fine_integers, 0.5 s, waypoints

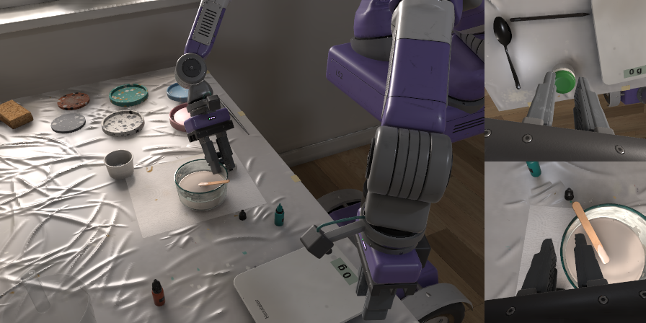R 514 -14 66, -6 65 -76, 98 19 9, 25. L 499 479 198, 0 0 -100, -38 -92 0, 26. Camera 789 741 704, -31 -72 -62, -92 40 -1
51393,-1449,6551,-16032,-20103,-6863,2527,49929,47937,19813,30801,-6106,-3,2561

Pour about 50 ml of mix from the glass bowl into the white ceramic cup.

51393,-1450,5151,-16051,-20108,-6876,27,49912,47865,19807,30790,-6091,-39,2561
